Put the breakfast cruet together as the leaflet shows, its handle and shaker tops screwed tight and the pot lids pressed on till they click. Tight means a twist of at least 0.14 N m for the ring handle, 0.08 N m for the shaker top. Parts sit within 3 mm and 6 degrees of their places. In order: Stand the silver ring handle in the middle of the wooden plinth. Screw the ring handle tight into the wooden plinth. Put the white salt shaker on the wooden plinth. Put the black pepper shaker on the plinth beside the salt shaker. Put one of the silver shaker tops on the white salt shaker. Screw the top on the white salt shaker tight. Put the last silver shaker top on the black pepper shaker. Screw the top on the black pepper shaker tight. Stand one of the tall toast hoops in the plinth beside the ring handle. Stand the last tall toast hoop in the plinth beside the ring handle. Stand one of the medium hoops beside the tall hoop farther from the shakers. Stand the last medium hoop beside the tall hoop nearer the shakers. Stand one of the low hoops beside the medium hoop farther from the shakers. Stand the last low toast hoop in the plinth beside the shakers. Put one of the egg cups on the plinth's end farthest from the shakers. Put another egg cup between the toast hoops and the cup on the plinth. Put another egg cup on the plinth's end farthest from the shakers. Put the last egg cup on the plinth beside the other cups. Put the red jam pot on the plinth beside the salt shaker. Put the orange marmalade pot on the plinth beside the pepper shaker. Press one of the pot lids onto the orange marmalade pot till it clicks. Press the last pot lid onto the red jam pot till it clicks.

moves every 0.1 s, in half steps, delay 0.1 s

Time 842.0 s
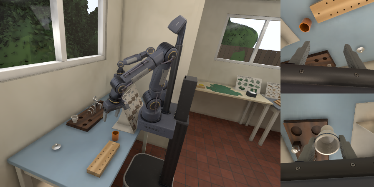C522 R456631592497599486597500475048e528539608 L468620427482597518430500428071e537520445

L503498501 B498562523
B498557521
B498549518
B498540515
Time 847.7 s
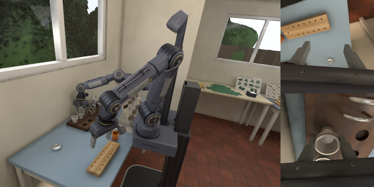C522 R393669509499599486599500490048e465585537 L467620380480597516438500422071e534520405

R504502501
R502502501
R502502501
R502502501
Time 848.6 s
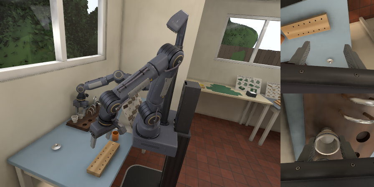C522 R393670509499599486599500490048e465586537 L467620379480597516438500422071e534520405

hold
hold
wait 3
R502496500500500500516
hold
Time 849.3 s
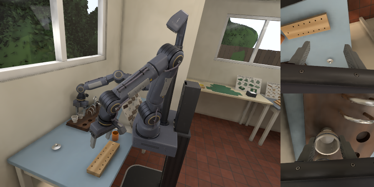C522 R393670509499599486599500490048e465586537 L467620380480597516438500422071e534520405

hold
hold
hold
hold
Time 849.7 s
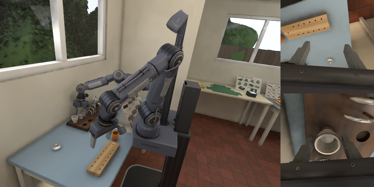C522 R393670509499599486599500490064e465586537 L467620380480597516438500422071e534520405

R502490501500500500495
R502472501
R503450503
R503428505498502500500
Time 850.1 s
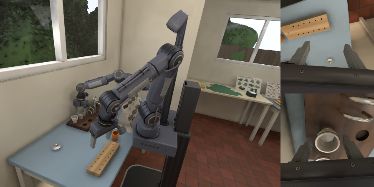C522 R393668509499599487599500490064e465584537 L467620380480597516438500422071e534520405

R511416504498504500507
R524410505500504500500
R543412508500508500509
R563424516500516500500
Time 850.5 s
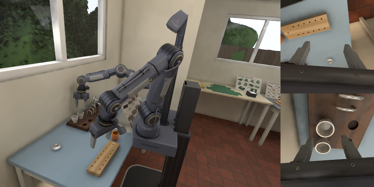C522 R395650510498599486599500487059e469572539 L467620380480597516438500422071e534520405

R577434521500522500511
R581446522500524498500
R582456526500524498500
R578464535500524498500
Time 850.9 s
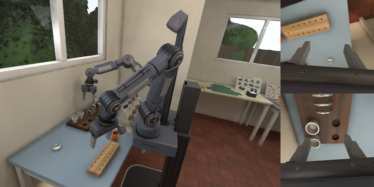C522 R410636514496599487596500473070e482552548 L467620380480597516438500422071e534520405

R574470552500526498500
R562484572500526500500
R549496585500528500505
R540502591500528498500
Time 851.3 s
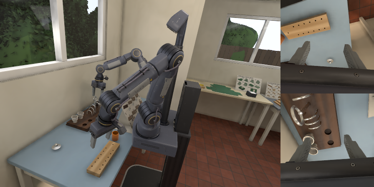C522 R426630525493599488589501455070e497540555 L467620380480597516438500422071e534520405

R534502591500526498500
R535500595500526500500
R537500594500526500505
R537500594500526500497
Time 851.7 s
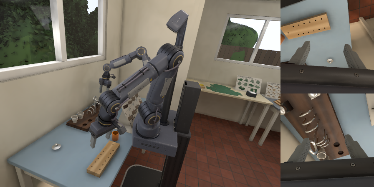C522 R433630545491599489578500437075e508536562 L467620380480597516438500422071e534520405

R537498596500526500500
R535496595500526500500
R533498595500526500500
R532502593502526500500
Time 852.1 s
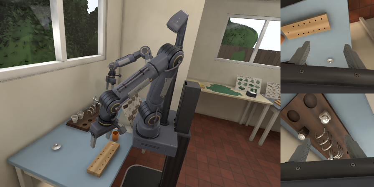C522 R441630566489599491564500423072e516534566 L467620380480597516438500422071e534520405

R532504593500526500500
R532508591500526500500
R533512595500528500500
R533520595500528500500
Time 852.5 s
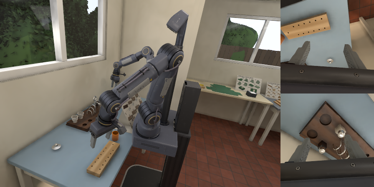C522 R448631586487599493547500412072e520535570 L467620380480597516438500422071e534520405

R532526593502526500500
R536528592502526500500
R536528590500528500500
R531530589500528500500
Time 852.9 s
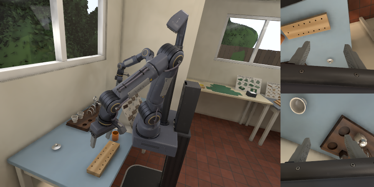C522 R455637607487599496528500404072e521539576 L467620380480597516438500422071e534520405

R527536586502526500500
R522550577502524501500
R513560556500516502500
R505568528500508500500
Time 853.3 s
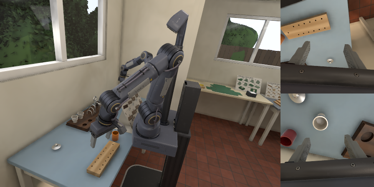C522 R460646626486599499508500400072e519547583 L467619380480597516438500422071e534520405

R499560504
R497542497
R500524498
R501510498
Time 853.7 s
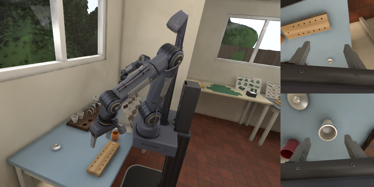C522 R460659630486599499505499400072e515554588 L467619380480597516438500422071e534520405

hold
hold
hold
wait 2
R501498498
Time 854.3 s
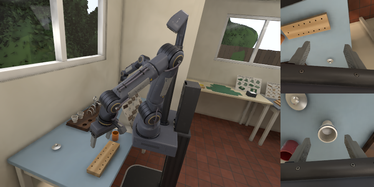C522 R460660629486599499505500400072e515555588 L467619380480597516438500422071e534520405

hold
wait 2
R498508499500500500503
R496520499500500500495
R496530499
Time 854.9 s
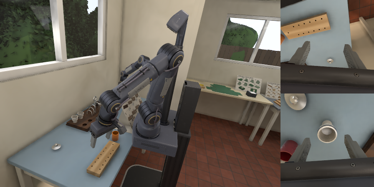C522 R460662629486599499505500400072e515556588 L467619380480597516438500422071e534520405

R496536501
R498536500
R498536499500500502495
R499530496500500502497
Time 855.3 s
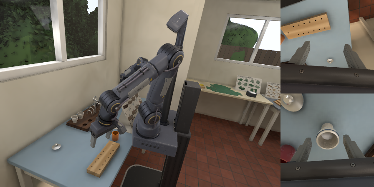C522 R459669630486599499505500400067e512561590 L467619380480597516438500422071e534520405

R499520496
R500508498
hold
hold
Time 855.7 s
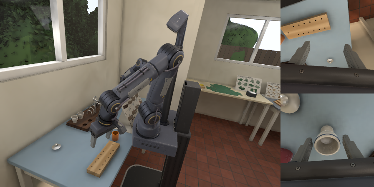C522 R458674629486599499505500400064e511564591 L467619380480597516438500422071e534520405

R502498500500500500495
hold
R502498500500500500495
hold
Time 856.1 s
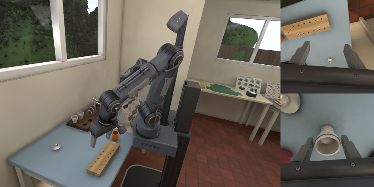C522 R458674629486599499505500400054e511564591 L467619380480597516438500422071e534520405

R501498498500500500495
hold
R502498500500500500495
hold
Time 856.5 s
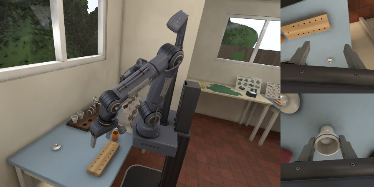C522 R458674629486599499505499400046e511564591 L467619380480597516438500422071e534520405

R502498500500500500495
hold
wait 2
R501478498
R503454497
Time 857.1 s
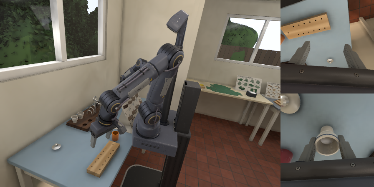C522 R458673629486599499505499400045e511564591 L467619380480597516438500422071e534520405

R504430499502500500500
R503420495
R499416478500494500500
R496418456500488500500
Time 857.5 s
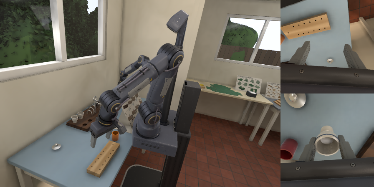C522 R459658628486599500505500400045e514555588 L467619380480597516438500422071e534520405

R491430434500480500500
R485440417500474500500
R482444406500472500500
R483444403500474500500
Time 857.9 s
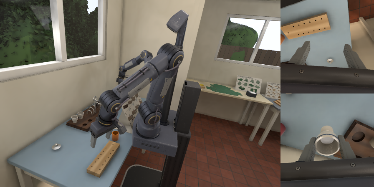C522 R456644613486599498521501402045e518544580 L467619380480597516438500422071e534520405

R485448403500474500500
R486456405498474500500
R484468405498474500500
R477478405500476500500
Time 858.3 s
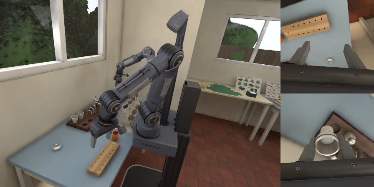C522 R452633592487599495540501408045e522535571 L467620380480597516438500422071e534520405

R470484400500480500500
R468488401500482498500
R470494400498482500500e478500487
R475502405498484500500
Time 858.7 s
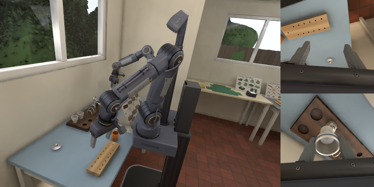C522 R445630570488599493554501416045e520533566 L467620380480597516438500422071e534520405

R475498405500484500500
R472492400500482500500
R472492398500482500500
R470496400498484500500
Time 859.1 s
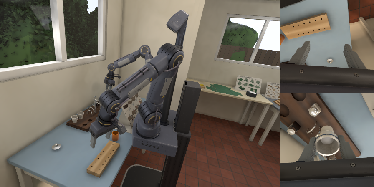C522 R439630549489599492565500424045e514533562 L467620380480597516438500422071e534520405

R469498403499484502500
R469500403500482502500
R469500403500482500500
R468502399498484500500
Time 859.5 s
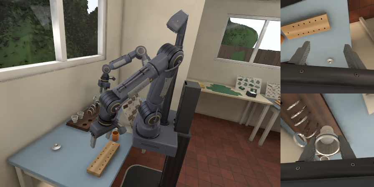C522 R432630527490599490574501433045e505535555 L467620380480597516438500422071e534520405

R462508402498484500500
R460516411500484500500
R459530413500484502500
R460542419500486502500
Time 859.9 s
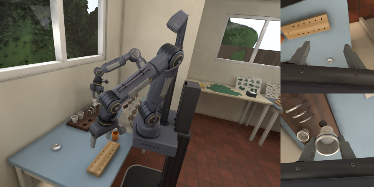C522 R423633506492599489582500442045e492540546 L467620380480597516438500422071e534520405

R459552423499486502500
R458560428498486500500
R462568443500490500500
R469576458500492502500
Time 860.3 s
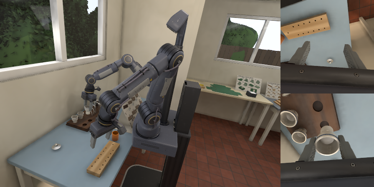C522 R413646489494599488587499451045e479552535 L467620379480597516438500422071e534520405

R483576479
R493568496
R497552505
R497532507
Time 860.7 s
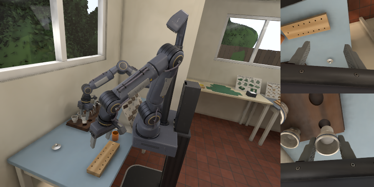C522 R410662485493599488588500453045e472564528 L467620379480597516438500422071e534520405

R499516504
hold
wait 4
R503498503
hold
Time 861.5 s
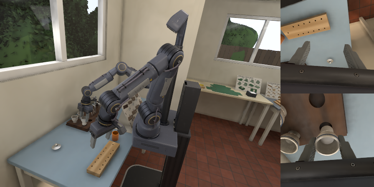C522 R409665485493599488588501453045e470566528 L467620379480597516438500422071e534520405

hold
hold
R503498503
R502502510
R503504512
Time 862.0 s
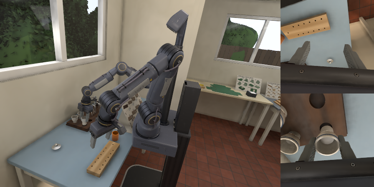C522 R409665486493599488588501453045e470566528 L467620379480597516438500422071e534520405

R503504505
R502504501
R502504501
R502504501
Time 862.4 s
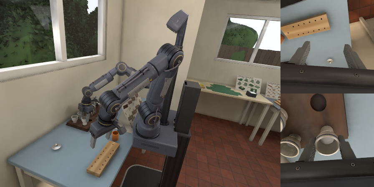C522 R409667487493599488588501453045e470567529 L467620379480597516438500422071e534520405

R502504501
R502504501
R504506501
R502508501
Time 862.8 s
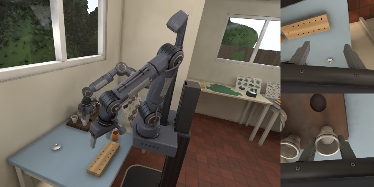C522 R409668487493599488588501453045e470568529 L467620379480597516438500422071e534520405

R503506503
R501504504
R501504504
R500504502
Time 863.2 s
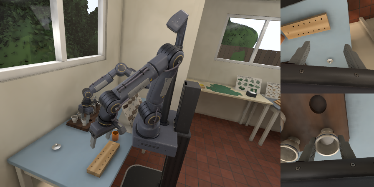C522 R409670487493599488588500453045e469569529 L467620379480597516438500422071e534520405

R500504502
R502504501500500500505
R502504501
R502504501
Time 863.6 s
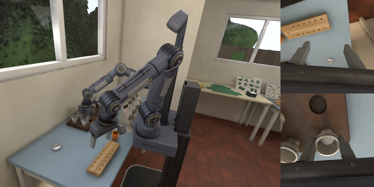C522 R409671487493599488588500453045e469569529 L467620379480597516438500422071e534520405

R502506501
R502496501
hold
hold
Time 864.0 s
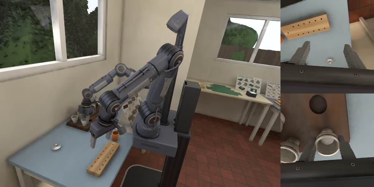C522 R409670487493599488588500453045e469570529 L467620379480597516438500422071e534520405

hold
hold
hold
R502496501500500500518
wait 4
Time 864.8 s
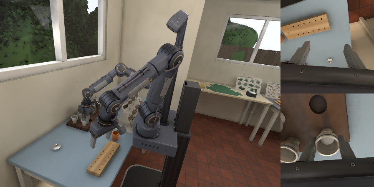C522 R409670487493599488588500453045e469569529 L467620379480597516438500422071e534520405

hold
R504490501500500500495
R504472501
R503448503
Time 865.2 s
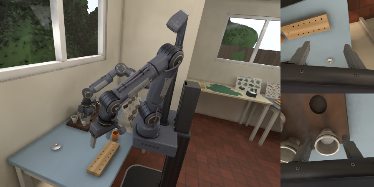C522 R409670487493599488588500453063e469569529 L467620379480597516438500422071e534520405

R503426505
R511416514500500500514
R521410528500500500508
R529416545500504500510
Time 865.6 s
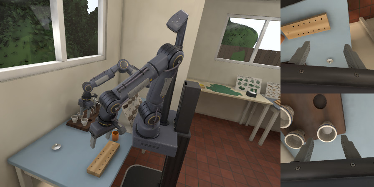C522 R410655489493599488588500453058e474560531 L467620379480597516438500422071e534520405

R538426563500512498500
R544440574500518498508
R548452579500520500500
R550460581500518500500
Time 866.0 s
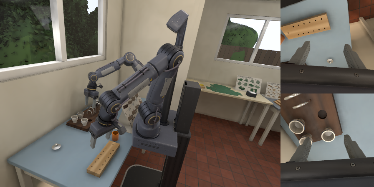C522 R418639501492599488584500446070e485547541 L467620380480597516438500422071e534520405

R549468585500518498500
R545474588501518498500
R544476590502520500500
R541482593500522500505
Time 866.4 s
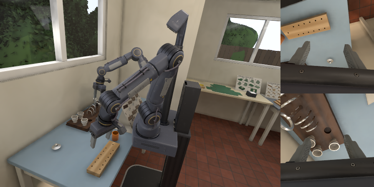C522 R428632519491599489576500435070e498537550 L467620380480597516438500422071e534520405

R537492596500522500500
R536498598500520500500
R535498596500520498500
R535498596500522498497
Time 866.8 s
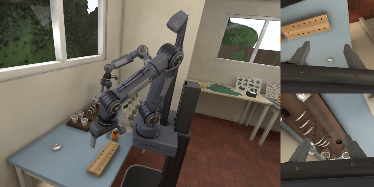C522 R436630541489599491564500423075e510533558 L467620380480597516438500422071e534520405

R536498598500522500500
R538502600500522500500
R536504598502520500500
R534502601502520500500
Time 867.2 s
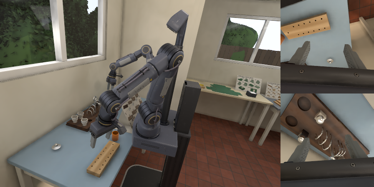C522 R443630562488599492551499414071e518532563 L467620380480597516438500422071e534520405

R532500599500522500500
R534498599500522500500
R535498596500520500500
R541498597502522500500
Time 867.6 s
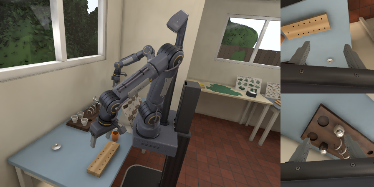C522 R450630584487599495536499407072e522532568 L467620380480597516438500422071e534520405

R550502591502522500500
R557506583500522502500
R566510579500524502500
R569512568500524500500
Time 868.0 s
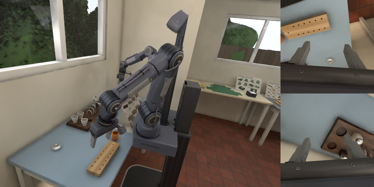C522 R461631604486599497520500402072e527533571 L467620380480597516438500422071e534520405

R576514562500524500500
R582516559502524500500
R586516558502522500500
R585516556500522500500
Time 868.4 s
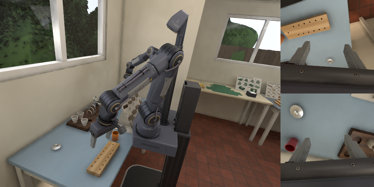C522 R477634619486599500501500400072e532533573 L467619380480597516438500422071e534520405

R587518555500524500500
R585520556500524500500
R584524558500524500500
R576532554500522500500
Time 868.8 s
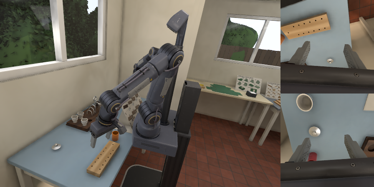C522 R496639631486599502484500401072e537535576 L467619380480597516438500422071e534520405

R569548547500518500500
R554560537502512500500
R531568519502506500500
R512562505
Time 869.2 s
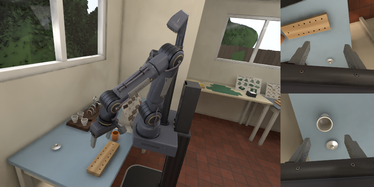C522 R510649642487599504470500404072e538541583 L467619380480597516438500422071e534520405

R502546501
R502526500
R501508498
hold
